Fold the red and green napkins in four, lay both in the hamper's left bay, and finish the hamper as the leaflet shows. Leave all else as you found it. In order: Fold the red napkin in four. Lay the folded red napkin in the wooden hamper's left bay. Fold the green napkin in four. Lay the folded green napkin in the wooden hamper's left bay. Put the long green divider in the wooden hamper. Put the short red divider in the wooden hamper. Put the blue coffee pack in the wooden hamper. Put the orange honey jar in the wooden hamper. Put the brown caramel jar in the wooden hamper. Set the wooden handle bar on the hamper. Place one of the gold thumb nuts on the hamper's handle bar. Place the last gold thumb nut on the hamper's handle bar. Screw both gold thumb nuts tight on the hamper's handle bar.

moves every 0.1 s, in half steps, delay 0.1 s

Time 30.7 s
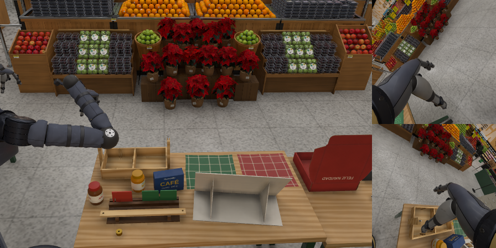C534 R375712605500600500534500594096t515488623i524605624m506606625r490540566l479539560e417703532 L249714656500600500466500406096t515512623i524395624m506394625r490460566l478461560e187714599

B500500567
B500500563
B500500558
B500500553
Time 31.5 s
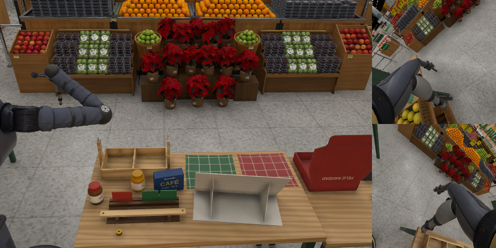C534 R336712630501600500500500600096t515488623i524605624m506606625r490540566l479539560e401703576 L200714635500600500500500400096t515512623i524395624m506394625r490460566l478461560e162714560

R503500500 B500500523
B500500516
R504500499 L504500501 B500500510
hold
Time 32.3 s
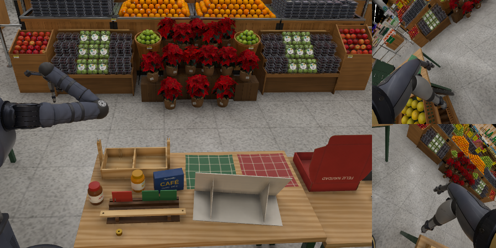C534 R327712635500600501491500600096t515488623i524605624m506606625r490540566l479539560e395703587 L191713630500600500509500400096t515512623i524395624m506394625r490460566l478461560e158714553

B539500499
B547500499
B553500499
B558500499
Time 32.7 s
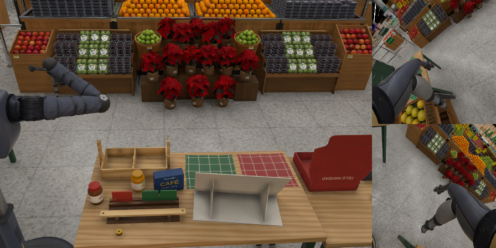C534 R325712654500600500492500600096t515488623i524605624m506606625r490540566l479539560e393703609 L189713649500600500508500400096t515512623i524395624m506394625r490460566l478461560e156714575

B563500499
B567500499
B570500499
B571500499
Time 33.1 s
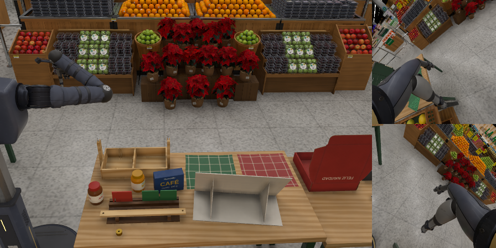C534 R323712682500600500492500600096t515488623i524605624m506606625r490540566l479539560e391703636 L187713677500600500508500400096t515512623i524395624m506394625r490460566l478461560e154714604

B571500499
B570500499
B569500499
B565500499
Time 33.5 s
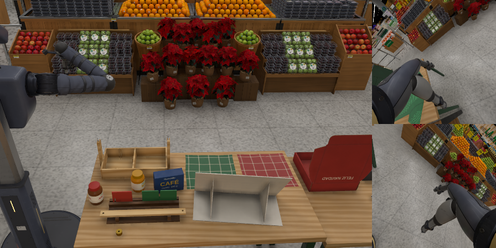C534 R321712708500600500492500600096t515488623i524605624m506606625r490540566l479539560e389703659 L185714704500600500508500400096t515512623i524395624m506394625r490460566l478461560e152714627

B561500499
B555500499
B549500499
B542500499
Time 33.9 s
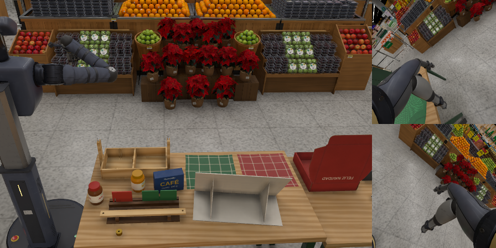C534 R319712735500600500492500600096t515488623i524605624m506606625r490540566l479539560e387703685 L183714731500600500508500400096t515512623i524395624m506394625r490460566l478461560e150714653

B535500499
B526500500
B518500500
B509500500
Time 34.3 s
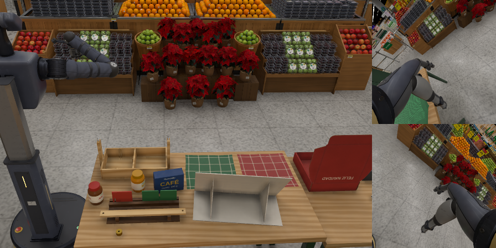C534 R319712750500600500493500600096t515488623i524605624m506606625r490540566l479539560e386703700 L183714747500600500507500400096t515512623i524395624m506394625r490460566l478461560e149714669

B504500498
B504500493
R500498497 B509500486
B515499478
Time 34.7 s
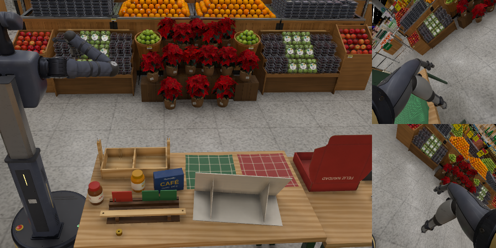C534 R319712752500600500493500600096t515488623i524605624m506606625r490540566l479539560e387703702 L183713749500600500507500400096t515512623i524395624m506394625r490460566l478461560e149714673

B521499471
R504504507 L504504510 B525499465
B529499460
B534498453
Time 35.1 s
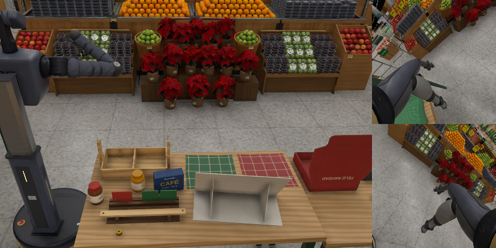C534 R329712757501600500502500600096t515488623i524605624m506606625r490540566l479539560e392703701 L193714765500600500498500400096t515512623i524395624m506394625r490460566l478461560e153714691

B538498447
L503500503 B542498442
B545497437
R503502503 B549497432
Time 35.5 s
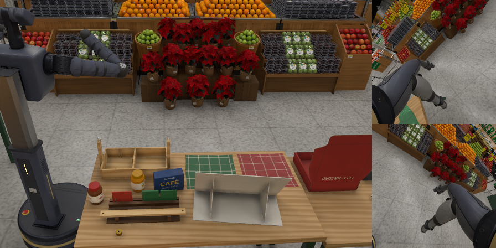C534 R352712763501600500519500598096t515488623i524605624m506606625r490540566l479539560e406703696 L220713795500600500481500402096t515512623i524395624m506394625r490460566l478461560e170714736

B551496429
L504498499 B554496425
R503500497 B556496422
B558495421
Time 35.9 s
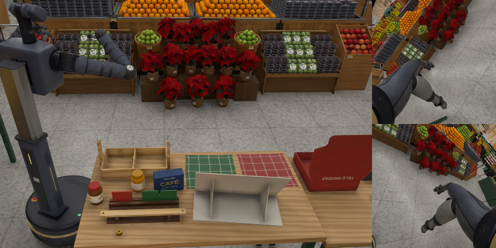C534 R377712765501600500538500593096t515488623i524605624m506606625r490540566l479539560e416703690 L254714822500600500462500408096t515512623i524395624m506394625r490460566l478461560e190714769

B559495417
R504500499501502501500 B560495417
R503500497 B561495417
R501500496500500500500 B561495415
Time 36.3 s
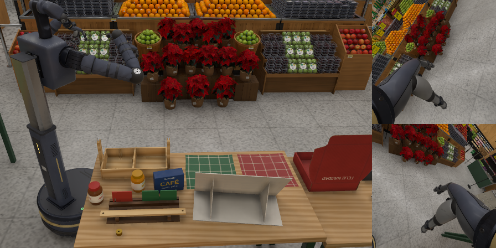C534 R409712761500600500560500580096t515488623i524605624m506606625r490540566l479539560e428703678 L304714847500600500441500420096t515512623i524395624m506394625r490460566l478461560e228714810

L503498497 B561495415
R501500499 B560495417
B559495418
B557495420
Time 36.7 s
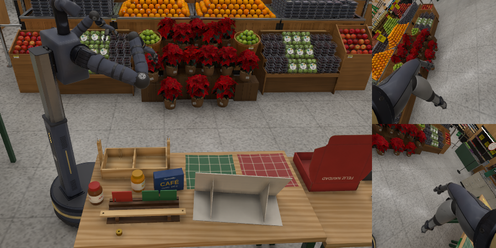C534 R440712748500600500578500562096t515488623i524605624m506606625r490540566l479539560e438703664 L361714858500600500422500437096t515512623i524395624m506394625r490460566l478461560e278714842

B555495423
B553495427
L497498497 B551496431
B548496436
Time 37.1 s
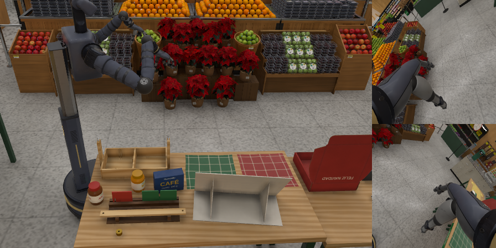C534 R465712729500600500591500542096t515488623i524605624m506606625r490540566l479539560e443703648 L414714855500600500409500458096t515512623i524395624m506394625r490460566l478461560e330714859

B544496440
B541497445
B537497453
R497498500 L496498499 B533498458
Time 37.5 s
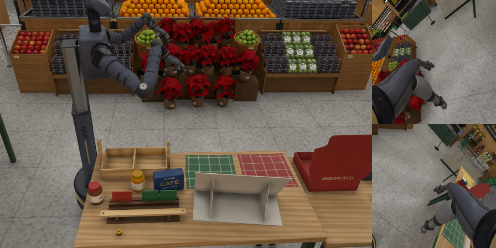C534 R482712710500600500597500524096t515488623i524605624m506606625r490540566l479539560e444703635 L456714844500600500403500476096t515512623i524395624m506394625r490460566l478461560e374714864

L496498501 B528498464
B523498472
B519499478
R496498501 B514499485
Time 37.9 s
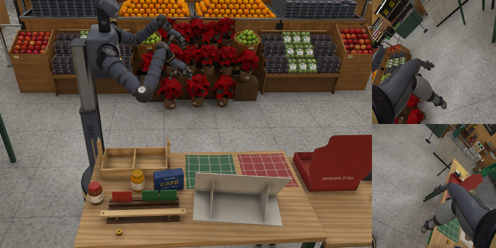C534 R491712696500600500599500511096t515488623i524605624m506606625r490540566l479539560e444703626 L481714832500600500401500488096t515512623i524395624m506394625r490460566l478461560e403714862

R497498503 L494498503 B509499490
B504499495
B503499498
B506499498
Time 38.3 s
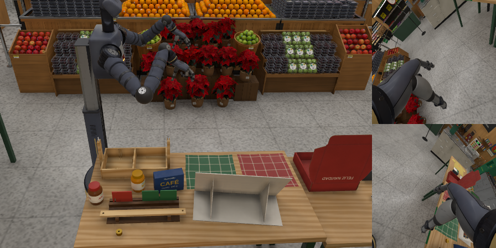C534 R494712693500600500600500508096t515488623i524605624m506606625r490540566l479539560e445703625 L489714829500600500400500491096t515512623i524395624m506394625r490460566l478461560e411714861

B512499498
B518499500
B524499504
B530500507
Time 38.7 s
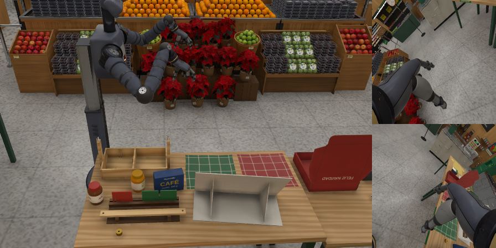C534 R497712691500600500600500506096t515488623i524605624m506606625r490540566l479539560e448703624 L494713827500600500400500493096t515512623i524395624m506394625r490460566l478461560e417714861

B536500510
B541500510
B545501510
B550501510
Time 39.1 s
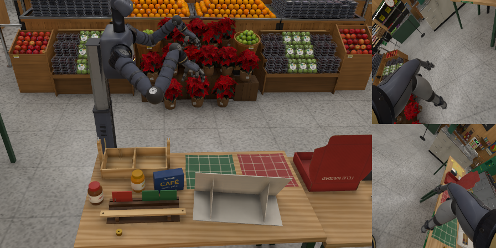C534 R512712692500600500600500506096t515488623i524605624m506606625r490540566l479539560e462703624 L509713828500600500400500494096t515512623i524395624m506394625r490460566l478461560e433714862

B555501508
L503502500 B559501506
B562502506
B565502506
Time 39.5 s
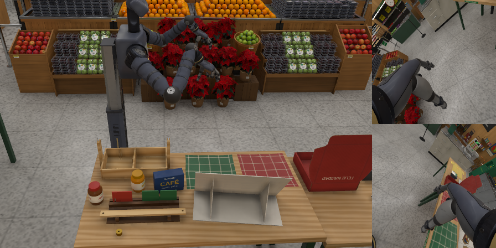C534 R535712694500600500600500507096t515488623i524605624m506606625r490540566l479539560e486703626 L532713830500600500400500493096t515512623i524395624m506394625r490460566l478461560e455714864

B568502503
B571502501
B573502500
B574502499
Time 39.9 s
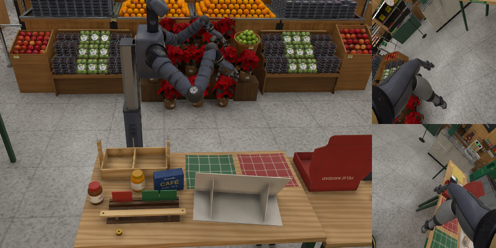C534 R564712698500600500600500508096t515488623i524605624m506606625r490540566l479539560e516703629 L560713834500600500400500492096t515512623i524395624m506394625r490460566l478461560e483714866

B574502498
B575501497
B575501496
B574501497
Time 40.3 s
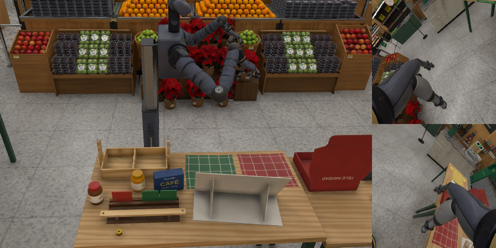C534 R597712701500600500600500508096t515488623i524605624m506606625r490540566l479539560e548703632 L592714837500600500400500492096t515512623i524395624m506394625r490460566l478461560e514714869

B573501498
B572501497
B570501497
B567500497
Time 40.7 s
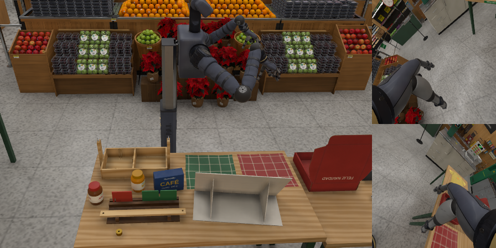C534 R628712703500600500600500508096t515488623i524605624m506606625r490540566l479539560e579703635 L623714839500600500400500492096t515512623i524395624m506394625r490460566l478461560e546714872

B564500497
B561500498
B557500499
B553500499
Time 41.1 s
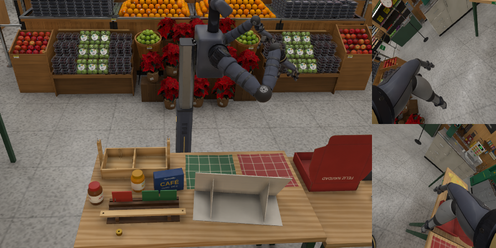C534 R659712705500600500600500507096t515488623i524605624m506606625r490540566l479539560e612703637 L655714841500600500400500492096t515512623i524395624m506394625r490460566l478461560e580714874

B549500499
B544500499
B539500499
B533500500
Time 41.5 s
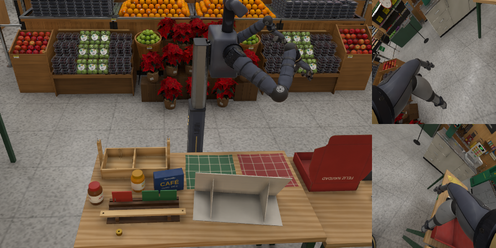C534 R677712706500600500600500507096t515488623i524605624m506606625r490540566l479539560e627703638 L673714842500600500400500492096t515512623i524395624m506394625r490460566l478461560e595714875

B528500500
B522500500
B516500500
B510500500
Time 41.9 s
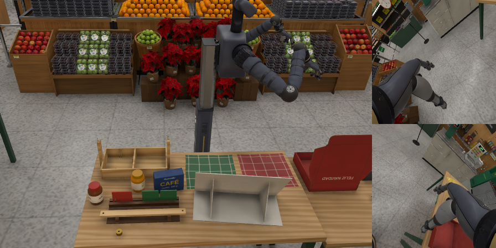C534 R689712707500600500600500507096t515488623i524605624m506606625r490540566l479539560e639703639 L686714843500600500400500492096t515512623i524395624m506394625r490460566l478461560e608714876

B505500500
B502500498
B501500493
B502500485
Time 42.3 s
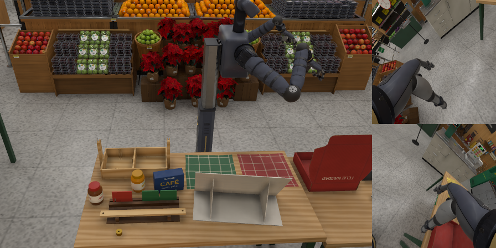C534 R692712707500600500600500506096t515488623i524605624m506606625r490540566l479539560e642703639 L689714843500600500400500493096t515512623i524395624m506394625r490460566l478461560e612714876

B503500476
R503502497 L503500497 B504500468
B504500461
R499500496 L501500496 B505500454
